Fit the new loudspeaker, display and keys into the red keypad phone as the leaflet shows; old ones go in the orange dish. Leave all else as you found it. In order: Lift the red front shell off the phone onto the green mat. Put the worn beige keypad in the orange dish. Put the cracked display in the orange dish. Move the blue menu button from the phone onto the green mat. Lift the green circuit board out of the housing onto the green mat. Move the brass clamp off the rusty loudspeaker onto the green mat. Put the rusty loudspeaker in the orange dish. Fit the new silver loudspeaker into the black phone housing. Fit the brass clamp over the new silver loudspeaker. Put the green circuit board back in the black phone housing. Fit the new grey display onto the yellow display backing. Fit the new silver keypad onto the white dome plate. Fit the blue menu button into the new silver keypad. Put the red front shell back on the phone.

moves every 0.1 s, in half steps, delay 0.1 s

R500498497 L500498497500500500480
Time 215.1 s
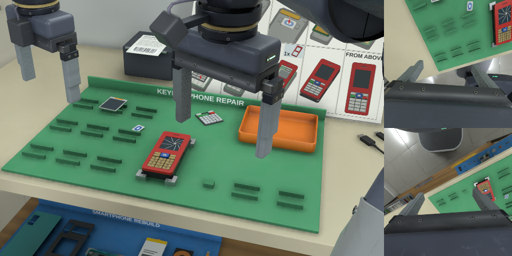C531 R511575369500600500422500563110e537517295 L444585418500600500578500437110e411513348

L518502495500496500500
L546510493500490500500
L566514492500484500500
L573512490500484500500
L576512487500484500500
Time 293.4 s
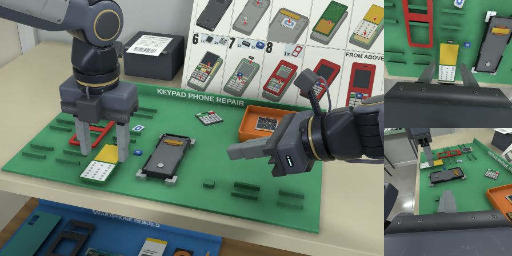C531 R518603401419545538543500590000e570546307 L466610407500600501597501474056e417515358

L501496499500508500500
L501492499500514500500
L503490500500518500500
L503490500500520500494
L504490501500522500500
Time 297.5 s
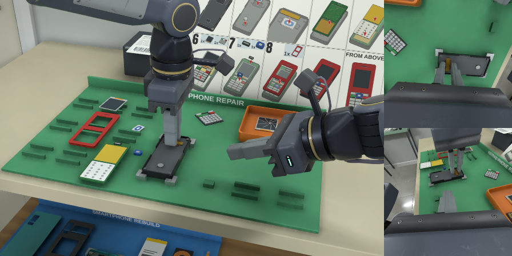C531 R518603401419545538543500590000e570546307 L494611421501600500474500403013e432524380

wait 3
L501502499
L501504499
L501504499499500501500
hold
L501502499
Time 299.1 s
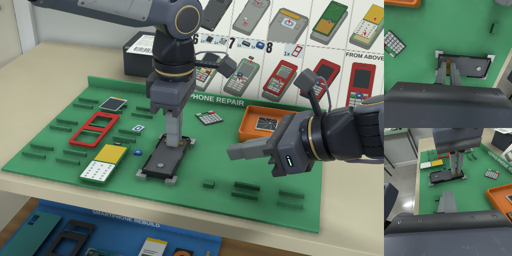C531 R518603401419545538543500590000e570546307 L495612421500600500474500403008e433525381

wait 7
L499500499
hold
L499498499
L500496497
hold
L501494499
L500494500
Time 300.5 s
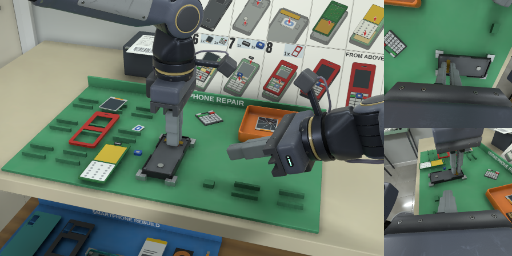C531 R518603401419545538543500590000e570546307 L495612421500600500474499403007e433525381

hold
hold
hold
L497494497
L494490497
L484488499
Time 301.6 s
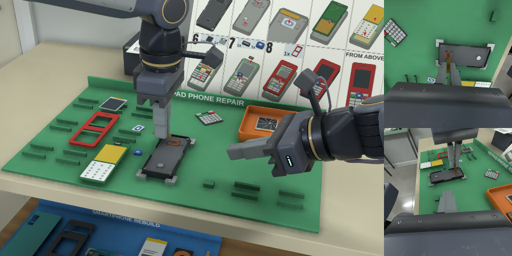C531 R518603401419545538543500590000e570546307 L488609422500600500474500403007e429523378

L473508503
L479514503
L487518499
L493518499
L496516499
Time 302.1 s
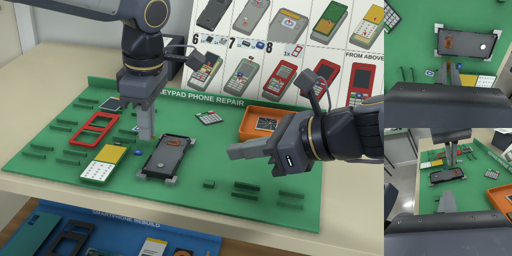C531 R518603401419545538543500590000e570546307 L482611423500600500475499403007e426522377

L497514497
L497508497
L499502499501500499500
hold
hold
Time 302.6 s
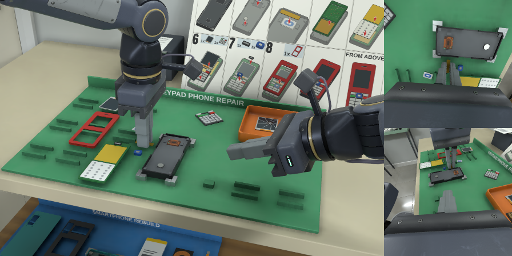C531 R518603401419545538543500590000e570546307 L481615423500600500475500403007e426523378

L501500499
L501502499
hold
L500502497
L499502499500502500500
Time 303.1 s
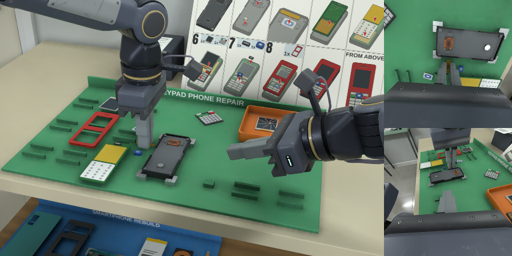C531 R518603401419545538543500590000e570546307 L482615424500600500475500403007e426523378

L499502499
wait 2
L500500497500500500507
hold
L500500500
hold
L500500500
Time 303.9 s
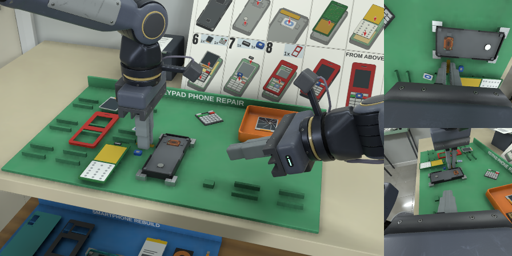C531 R518603401419545538543500590000e570546307 L482615424500600500474500403014e427523378

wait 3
L499498499
L500492500
L500484500
L501472496
L500474494
hold
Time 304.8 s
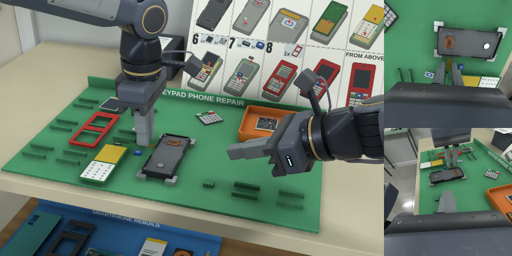C531 R518603401419545538543500590000e570546307 L482613424500600500474500403014e426523377

hold
hold
L503494497500500500505
L507490498
L512486495
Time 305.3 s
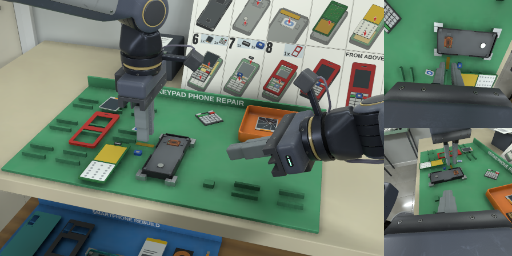C531 R518603401419545538543500590000e570546307 L482610423500600500474500403014e426522377

L519488493
L528490493
L534494492
L535498491
L533502490
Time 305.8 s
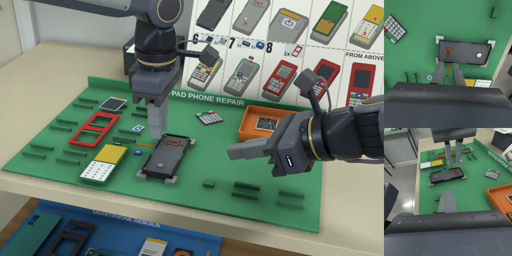C531 R518603401419545538543500590000e570546307 L489608422500600500474500403019e429523378

L528506490e515512516
L521508492
L512510495
L508508497
hold
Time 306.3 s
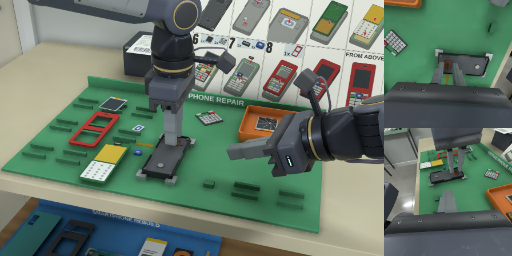C531 R518603401419545538543500590000e570546307 L495611421500600500474500403019e432525381

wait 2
L499500499
L499502499
L497504500
L497504500501500501500
L497504500
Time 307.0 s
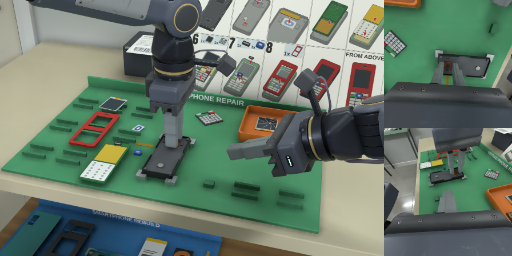C531 R518603401419545538543500590000e570546307 L495612421500600500474500403019e433525381

hold
L499500499500498500500
hold
hold
L501500499500500500496
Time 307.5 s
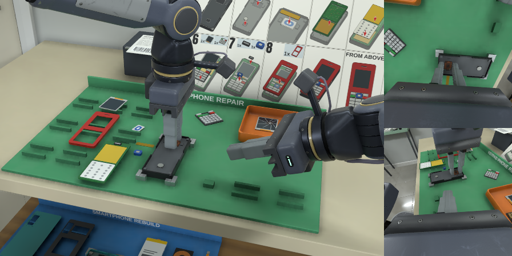C531 R518603401419545538543500590000e570546307 L494612421500600500475500403019e433525381

hold
L499498499
L499498499501500499496
hold
L499498499500500500500
hold
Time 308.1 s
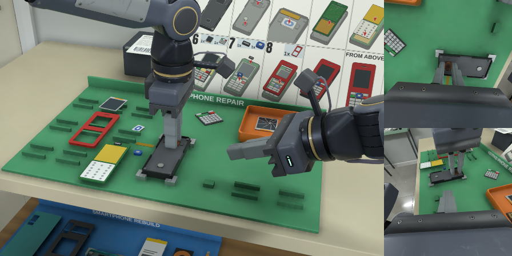C531 R518603401419545538543500590000e570546307 L494612421500600500475500403016e433525381

hold
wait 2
L499496499
L499494499
L499494499
L500494497
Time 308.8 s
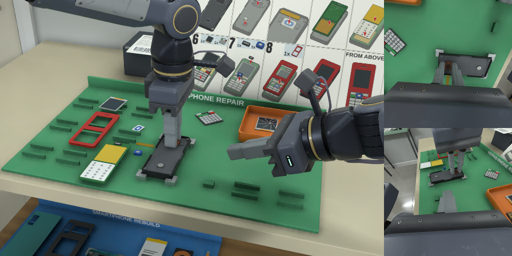C531 R518603401419545538543500590000e570546307 L494612421500600500475500403016e433525381

L501494499
hold
hold
hold
L500494500500496500500
L500488500500490500500
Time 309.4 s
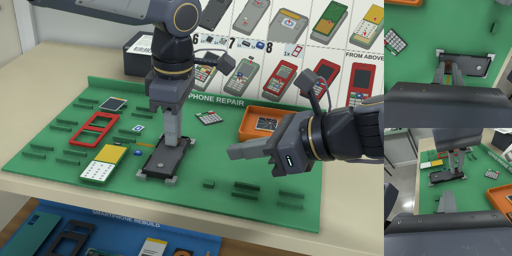C531 R518603401419545538543500590000e570546307 L494611421500600500475500403016e433525381

L503484500500486500500
L506482503500484500500
L512482505500482500500
L517482508500480500500
L525484509501476501500
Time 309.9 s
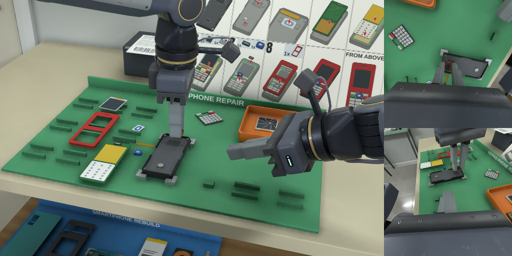C531 R518603401419545538543500590000e570546307 L496607423500600500489500401016e434525381

L529484510501474501500
L536486511501474499500
L540486515501472499500
L546490517500470500500
L550492516500470500500
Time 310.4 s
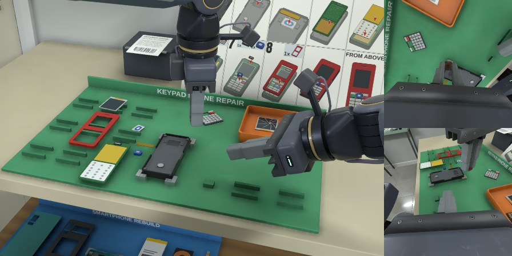C531 R518603401419545538543500590000e570546307 L505604426500600500513500401016e441527383

L553494513500470500500
L554494511501468499500
L553498510501468499500
L551500508500468500500
L547504507500468500500
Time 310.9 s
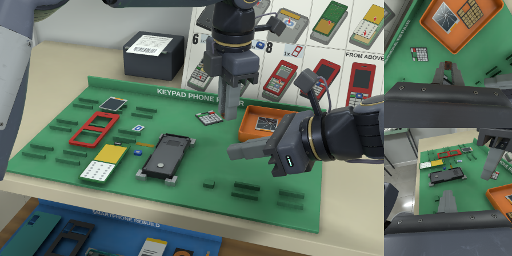C531 R518603401419545538543500590000e570546307 L520603430500600500541500409016e454532386

L544506505501468499500
L537508501501470499500
L534510498501470499500
L528512498500470500500
L523514499500470500500
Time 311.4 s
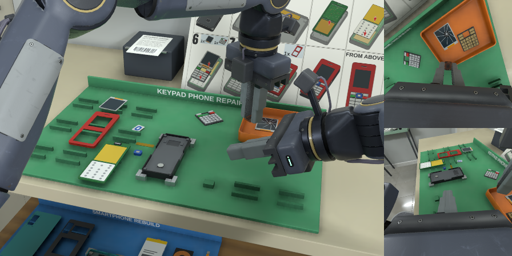C531 R518603401419545538543500590000e570546307 L530605431500600500566500424016e465538387

L516514501500474500500
L511516499501476499500
L507518498501480499500
L505520497500484500500
L503518497
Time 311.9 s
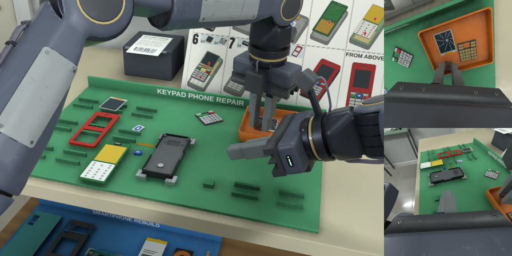C531 R518603401419545538543500590000e570546307 L534610431500600501581500441016e469541387

L501516499
L499514499
L499512499
L499508499
hold
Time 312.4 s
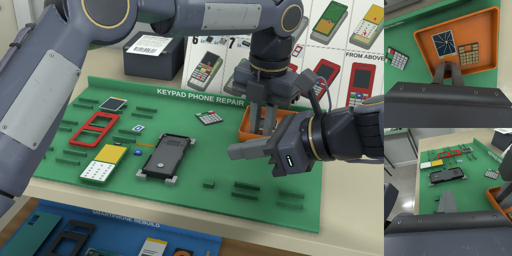C531 R518603401419545538543500590000e570546307 L535614431500600500582500443016e470542388

hold
L499498499
L499498499500500500514
L499498499500498500508
hold
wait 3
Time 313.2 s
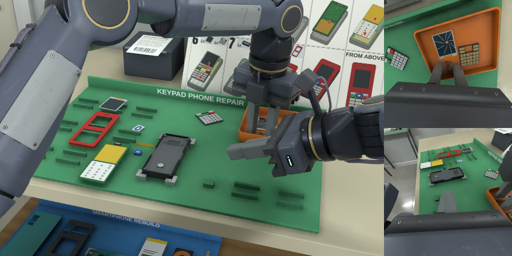C531 R518603401419545538543500590000e570546307 L535614431500600500582500443029e470542388

hold
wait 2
L497490497
L497482497
L497468497
L499464499
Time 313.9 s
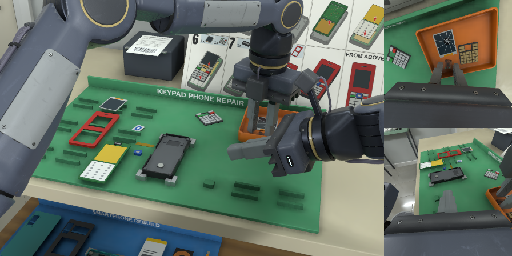C531 R518603401419545538543500590000e570546307 L534612431500600500582500443024e470542387

L499472499
hold
hold
hold
L496496499
L493494499
